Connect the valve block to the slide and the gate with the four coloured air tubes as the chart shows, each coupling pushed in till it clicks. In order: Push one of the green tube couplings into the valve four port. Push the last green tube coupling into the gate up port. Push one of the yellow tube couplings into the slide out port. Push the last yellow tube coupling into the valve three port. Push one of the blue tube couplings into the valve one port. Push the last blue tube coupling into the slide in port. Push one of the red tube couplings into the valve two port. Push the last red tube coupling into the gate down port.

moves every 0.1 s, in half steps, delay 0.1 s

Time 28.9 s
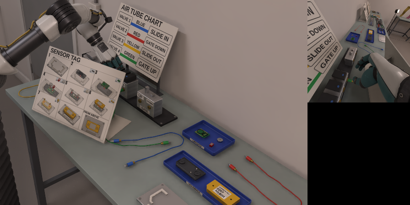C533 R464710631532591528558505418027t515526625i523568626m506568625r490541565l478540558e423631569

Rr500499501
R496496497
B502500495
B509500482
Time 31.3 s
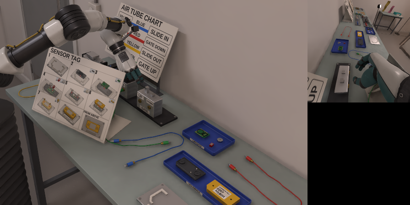C533 R493712602536592517533504406027t515526625i523568626m506567625r490540566l479539560e436634554

R564542424493504517500
R559544415491502517500
R552542411491502517500
R542544408491504517500
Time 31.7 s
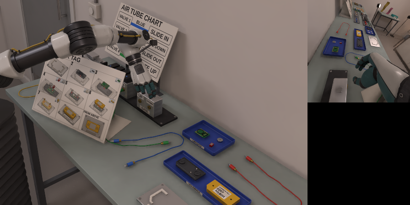C533 R506722587524597511531503405027t515526625i523568626m506567625r490540566l479539560e442645546

R536544407491506517500
R531546404491504517500
R524546405493504517500
R517546410493504515500
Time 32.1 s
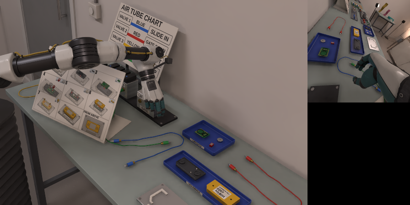C533 R513731570513599505528501404027t515526625i523568626m506567625r490540566l479539560e445653541

R511546421494504513500
R503550448495502507500
R497550471497502504500
R496530489
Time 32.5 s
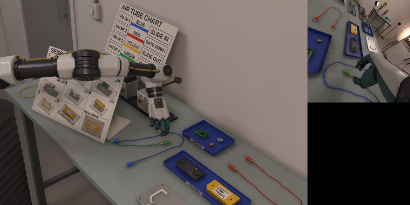C533 R516743553503600501526500403027t515526625i523568626m506567625r490540566l479539560e447662538

hold
hold
hold
R494496497
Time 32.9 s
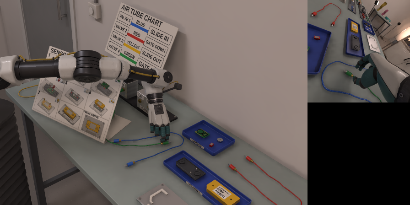C533 R516746553503600500525500403027t515526625i523568626m506567625r490540566l479539560e447663539

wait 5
R494494499
R492494499
hold
hold
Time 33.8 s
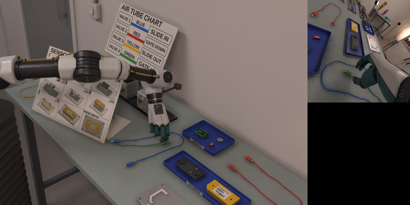C533 R516746553503600500525500403027t515526625i523568626m506567625r490540566l479539560e447663539

hold
R504512503
R513528506500498500500
R511530506
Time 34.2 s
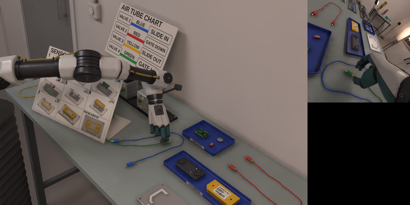C533 R518749553502600500526500403027t515526625i523568626m506567625r490540566l479539560e447664543

R506522503
R498516500
R494514499
R494506499
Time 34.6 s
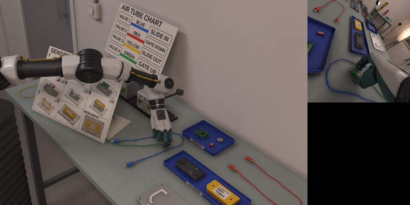C533 R519754554502600500526500403027t515526625i523568626m506567625r490540566l479539560e447667548

hold
R494498497
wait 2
Rt500506500i500494500m500495500
hold
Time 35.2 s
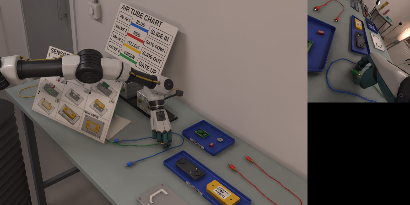C533 R519755554503600501526500403025t515526625i523567626m506567625r490540566l479539560e447667548

Ri500494500m500495500
Rt500506500i500494500m500495500
Rt500506500i500494500m500495500
Rt500506500i500494500m500495500
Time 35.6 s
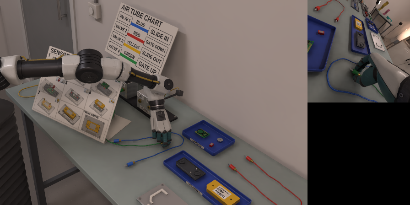C533 R519755554503600501526500403013t515532625i523559626m506560625r490540566l479539560e447667548

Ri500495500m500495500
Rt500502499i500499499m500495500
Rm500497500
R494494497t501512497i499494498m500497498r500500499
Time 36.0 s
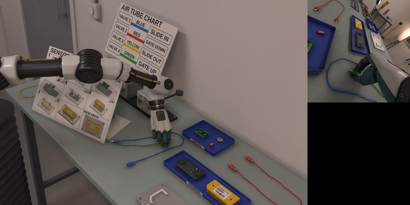C533 R519755554503600501526500403010t515531625i524557626m506555626r490540566l479539560e447667548

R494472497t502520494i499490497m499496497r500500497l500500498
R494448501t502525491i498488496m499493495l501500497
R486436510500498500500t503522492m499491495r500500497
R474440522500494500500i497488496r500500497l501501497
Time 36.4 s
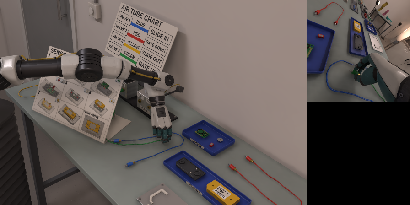C533 R518747555503600501527500404000t515545622i523551624m506552623r490540563l479539557e447663544

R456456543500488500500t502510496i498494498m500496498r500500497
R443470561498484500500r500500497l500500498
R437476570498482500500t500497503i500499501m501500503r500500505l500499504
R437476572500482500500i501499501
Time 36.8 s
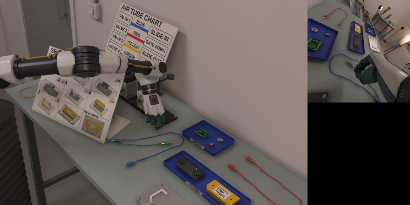C533 R510741564503600500535499406000t515545622i523551625m506552623r490540560l479540555e446658540

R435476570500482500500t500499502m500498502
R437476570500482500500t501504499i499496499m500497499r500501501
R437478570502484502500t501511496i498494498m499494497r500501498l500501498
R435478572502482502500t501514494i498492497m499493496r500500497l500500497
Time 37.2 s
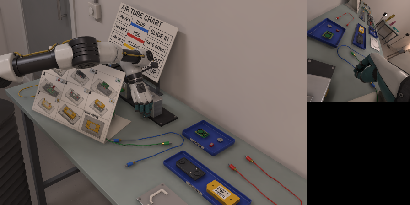C533 R497737579503600501547499412000t515542624i524551626m506551626r490540566l479539559e444651543

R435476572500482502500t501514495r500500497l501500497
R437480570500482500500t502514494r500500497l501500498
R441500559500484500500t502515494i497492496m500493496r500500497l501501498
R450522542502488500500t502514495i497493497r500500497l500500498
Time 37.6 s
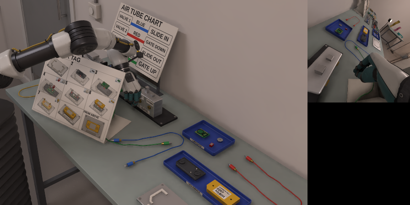C533 R483734595503600500558499419000t515545623i524550625m506550625r490540561l479539555e439641556

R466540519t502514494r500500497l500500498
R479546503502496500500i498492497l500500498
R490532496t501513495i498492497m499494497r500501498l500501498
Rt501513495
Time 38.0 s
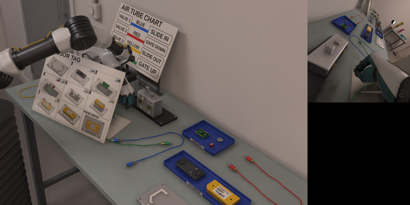C533 R478742597503600501561499421000t515545623i524551626m507550625r490540559l479540553e439642561

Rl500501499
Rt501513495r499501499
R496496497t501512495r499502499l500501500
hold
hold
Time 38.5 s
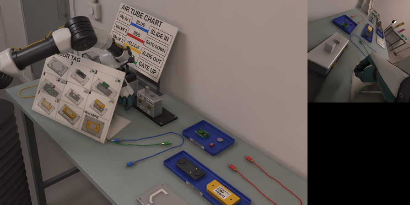C533 R478743597503600501561500421000t515545624i524551626m506550625r490542557l478541552e439642561

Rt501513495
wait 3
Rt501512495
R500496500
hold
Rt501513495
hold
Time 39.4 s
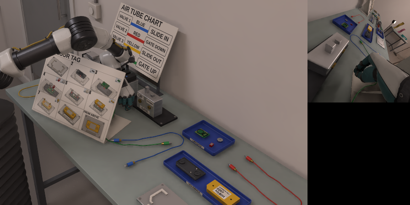C533 R479743597503600501561500421000t515545624i524551626m506550625r490543557l478541552e439642561

hold
hold
hold
Rt501512495
hold
hold
Rt501513495
hold
hold
hold
Rt501512495
hold
hold
Rt501513495
hold
hold
hold
Rt501512495
hold
hold
Rt501513495
hold
hold
hold
Rt501512495
hold
hold
Rt501513495
hold
hold
hold
Rt501512495
hold
hold
hold
Rt501513495
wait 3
Rt501512495
hold
hold
Rt501513495
hold
hold
R501494496500502500500
R522482488500504498500t501509496i499495497m499496497r500500501
R547466476501508496500t500497499i500505500m500505499r500500502l500500502
R563456462503512494500t500485501i500513500m500515501r500498506l501498505
R569454453503514494500t500481501i500515500m500512500r500499504l500499504
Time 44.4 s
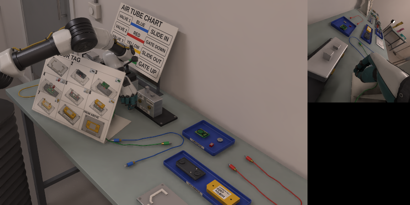C533 R484740595504600501559499419000t515545623i524552625m506551625r490542558l478541553e440643558

R568456445501516494500i500512500m500512501
R563456438499518496500r500500502l500500502
R556462431500520498500
R551468426500520500500i500501500r500500502
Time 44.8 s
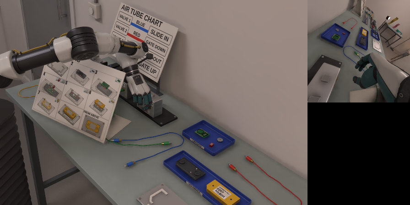C533 R500730583507600502548499412026t515526624i524567625m506567625r490541563l478540557e443648544

R541478428500518502500r500500502l500500501
R529484436499516504500
R513492462500510502500
R503494484r500499501l501499501
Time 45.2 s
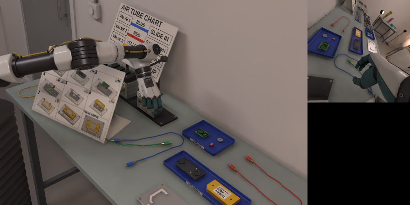C533 R508727571505600502538500407027t515526624i524567625m506567625r490541565l478540558e444652538

hold
hold
hold
B503500497
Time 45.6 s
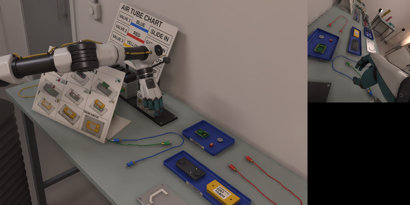C533 R509727569505600502536500407027t515525624i524567625m506567625r490540566l479539559e444653537

B512501490
B524503481
B532504475
B533504474
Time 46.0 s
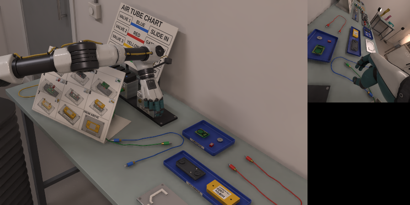C533 R510726567505600502533500406027t515525624i524567625m506567625r490540566l479539560e445652538

B527503479
B516502488
hold
hold
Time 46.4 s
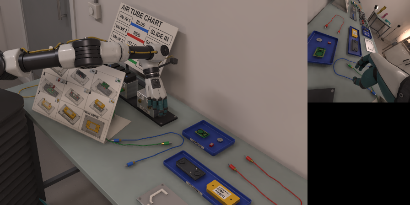C533 R514727569505600500528499404027t515525624i524567625m506567625r490540566l479539559e447653542

hold
hold
hold
hold
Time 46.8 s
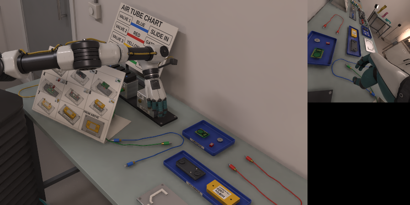C533 R513726567505600502528500404027t515525624i524567625m506567625r490540566l479539560e446653541

hold
hold
R497500493
R503520472500506502500
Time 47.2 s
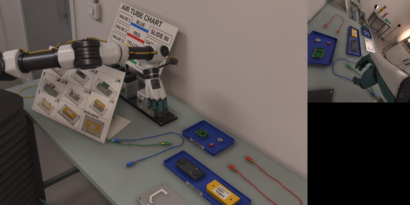C533 R513727568505600501528500404027t515525624i524567625m506567625r490540566l479539559e447653542

R511544449499512504500
R513560435499514504500
R510562439500512502500
R503560458500508500500
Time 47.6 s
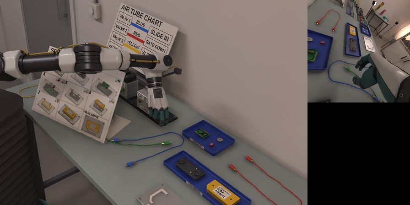C533 R516735560503600500521500402027t515525624i524567625m506567625r490540566l479539559e448658541

R498552477
R495530493500502500500
hold
hold
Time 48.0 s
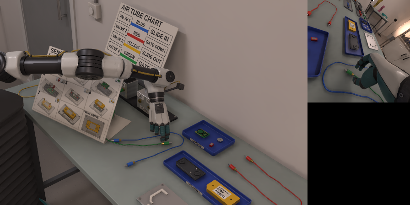C533 R517746554503600500517500402027t515525624i524567625m506567625r490540566l479539559e449662543

hold
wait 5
R494496499
hold
hold
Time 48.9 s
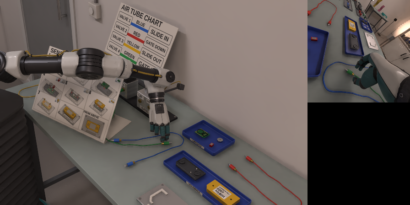C533 R517746554503600500517500402027t515525624i524567625m506567625r490540566l479539559e449662543

R494494497
hold
hold
R503514496
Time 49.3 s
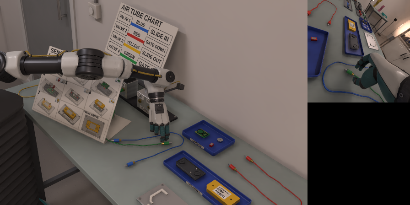C533 R517746554503600500517500402027t515525624i524567625m506567625r490540566l479539559e449662542

R511530494
R513530494
R507520497500498498500
R500516500
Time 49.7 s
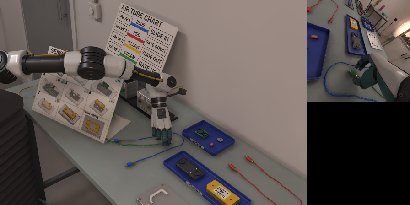C533 R520752553503600500518500402027t515525624i524567625m506567625r490540566l479539559e450664548

R494514499
R494506499500500500500
hold
R496496499
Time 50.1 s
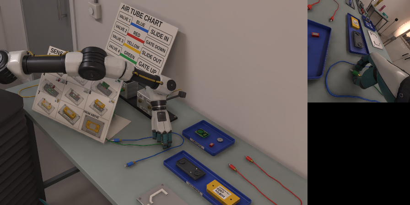C533 R520755553503600500518500402027t515525624i524567625m506567625r490540566l479539559e450665550

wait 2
Rt500505500i500495500m500495500
hold
Ri500495500m500495500
Rt500504500i500495500m500495500
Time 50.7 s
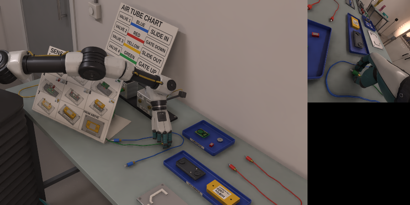C533 R520755553503600500518500402019t515529624i524563625m506563625r490540566l479539559e450665550

Ri500495500m500495500
Rt500504500i500495500m500495500
Rt500504500i500494500m500495500
Rt500499500i500499500m500495500
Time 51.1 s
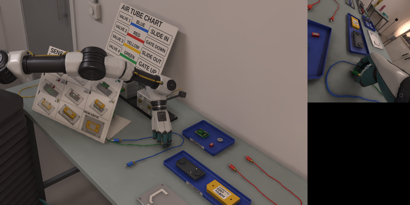C533 R520755553503600500518500402011t515532625i524559626m506558625r490540566l479539559e450665550

Rt500503499i499497499m500499499
Rt501511497i498495498m500497498r500500498l500500499
Rt501519494i498492497m500495497r500500497l501500497
R494494499t502520494m500493497
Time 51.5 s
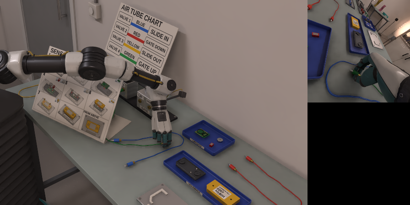C533 R520755553503600500518500402008t515533624i523557626m506556625r490540565l479539558e450665550

R494482497t502519493i498491496m499493496r500500497l501501497
R494468497m499492496r500500497l501500497
R494458499
R494458499t502517494r500500497l500500498
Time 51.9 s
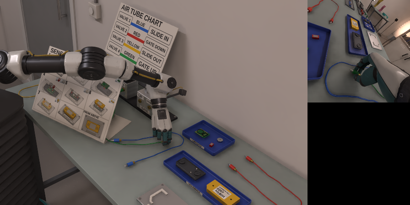C533 R520751553503600500518500402007t515534624i523557625m506556625r490540561l479539555e450664548

R494460499
R496462499r500501497l500501498
R496472499
hold
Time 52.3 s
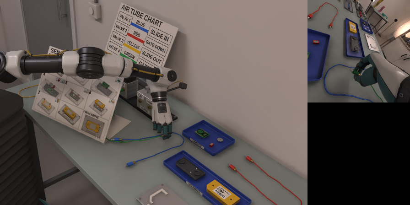C533 R520744553503600501518500402007t515534624i523557625m506556625r490540558l479540553e449661544

Rr500501498l500501499
hold
hold
R471488526500492500500i499491497r499501499l500501499
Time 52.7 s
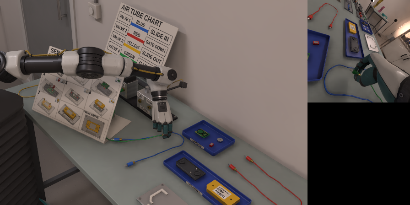C533 R520744553503600500518500402007t515534624i523557625m506556625r490541557l479541552e449661544

R448480554500484500500
R433474572500480500500
R428476575500478500500
R428476577500476502500
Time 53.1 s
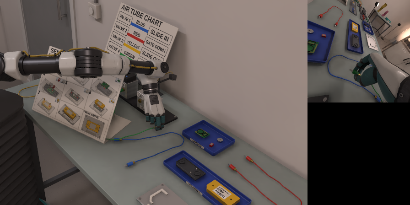C533 R510740564503600500529500404007t515534624i524557625m506556625r490542556l478542551e448659539

R428476577500476502500
R430476575500478502500
R428474577500478500500
R428474579500478500500
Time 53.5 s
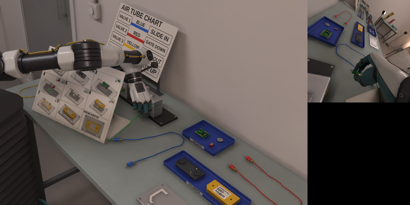C533 R496736580502600500544499410007t515534624i524557625m506556625r490542556l478542551e447653541

R430478577500478502500
R436494568502480502500
R444516553502484502500
R461540528502490502500
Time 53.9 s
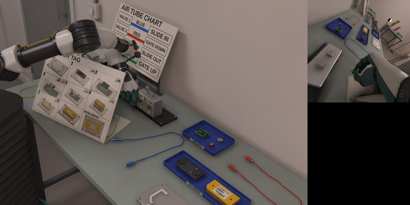C533 R482734595502600500557499418007t515534624i524557625m506556625r490542556l478542551e444641553

R476550508
R488534498502498500500
hold
hold
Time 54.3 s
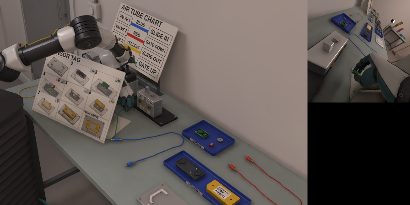C533 R477743597501600501560500420007t515534624i524557625m506556625r490542556l478542551e443641561

hold
hold
hold
hold
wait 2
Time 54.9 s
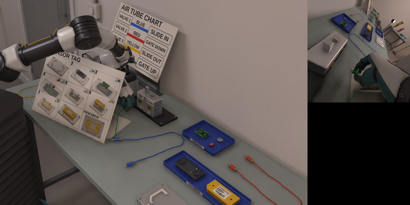C533 R477743597501600501560500420007t515534624i524557625m506556625r490542556l478542551e443641561

R498498498
hold
hold
R498496500
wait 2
R512496522
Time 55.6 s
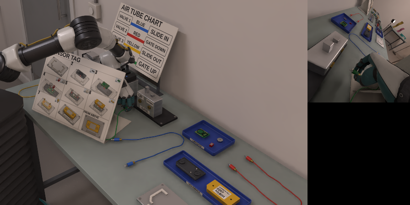C533 R478743597501600501560500420007t515534624i524557625m506556625r490542556l478542551e443641561

R525494543
R530494552
R525496541
R520496526
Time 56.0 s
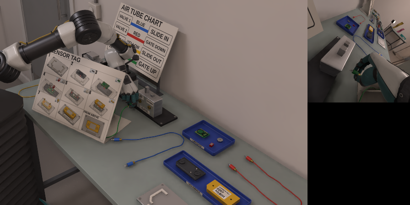C533 R483743606501600500560500420007t515534624i524557625m506556625r490542556l478542551e441641573

R514494515
R511494508
R509494508
R503496505
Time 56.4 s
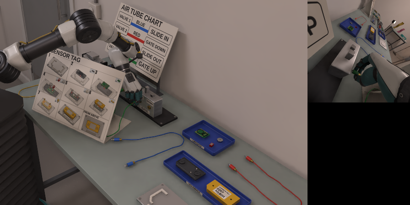C533 R486742608501600501560500420007t515534624i524557625m506556625r490542556l478542551e441641576

hold
R500496502
hold
hold
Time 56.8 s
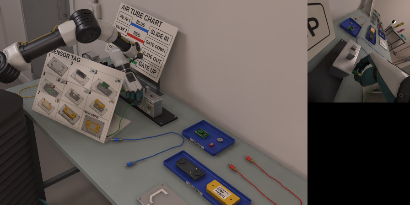C533 R486742608501600501560500420007t515534624i524557625m506556625r490542556l478542551e441642577

R503496505500502498500t503520493i498490496m499491496r500501500
R507494509500506498500t504522491i498489495m499490495
R510494514500506500500
R510494514500506500500i498489496
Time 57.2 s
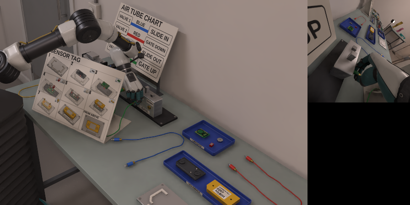C533 R487742609501600500558500418007t514535624i524557625m505556625r490543556l478542551e440642578

R511494516502506498500
R513494518503506496500
R513494516502504498500
hold
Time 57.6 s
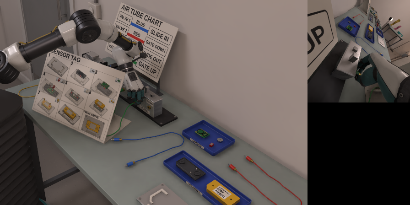C533 R488743610501600500554499416007t513536623i524557625m505558625r490543556l478542551e440644581

Rt507520492i497487495m500487493
R506494511503500496500
hold
hold
R503494509502496498500
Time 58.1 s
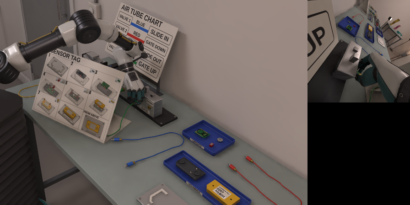C533 R488743611501600500553499415006t512536623i523557625m505558625r490543556l478542551e440644582

R499494504502494498500
R498494502502492498500t508520493
R494494499502492498500
hold
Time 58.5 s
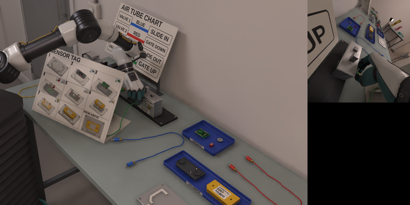C533 R488743610501600501557500418007t514536623i523558626m505557625r490543556l478542551e440643579

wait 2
R498494500t503511496i499493497m500494497
R498492500t499500500i500499500m500499500
Rt500498500i500502500m500502500
R496486499t500496500i500504500m500504500
